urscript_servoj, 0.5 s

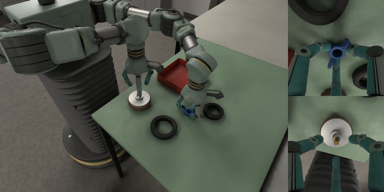R joints 108 0 -100 92 -101 95 -20, 430 86 106, 0 0 -100, -18 -98 0, 60, tips 0 -38 146, 33 19 147, -33 19 147. L joints 89 24 -93 63 -122 104 -23, 624 186 14, 0 0 -100, 86 -50 0, 29, tips 0 25 143, 18 -9 145, -20 -11 145. Torso joints 256. Camera 804 -247 582, -49 47 -73, 72 69 -3
servoj([1.8798, 0.0069, -1.7535, 1.6088, -1.7657, 1.6576, -0.3416]) # right
rq_move(147) # right
set_thumb([0.000, -0.038, 0.146]) # right
set_index([0.033, 0.019, 0.147]) # right
set_middle([-0.033, 0.019, 0.147]) # right
servoj([1.5485, 0.4195, -1.6248, 1.1049, -2.1311, 1.8121, -0.4098]) # left
rq_move(202) # left
set_thumb([0.000, 0.025, 0.143]) # left
set_index([0.018, -0.009, 0.145]) # left
set_middle([-0.020, -0.011, 0.145]) # left
set_torso([0.256])

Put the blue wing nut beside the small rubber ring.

servoj([1.7850, -0.0028, -1.8075, 1.6265, -1.8348, 1.5798, -0.2765]) # right
set_index([0.034, 0.019, 0.146]) # right
set_middle([-0.034, 0.019, 0.146]) # right
servoj([1.5645, 0.4198, -1.6284, 1.1099, -2.1266, 1.8279, -0.4133]) # left
rq_move(117) # left
set_thumb([0.000, 0.051, 0.146]) # left
set_index([0.042, -0.024, 0.146]) # left
set_middle([-0.047, -0.028, 0.145]) # left
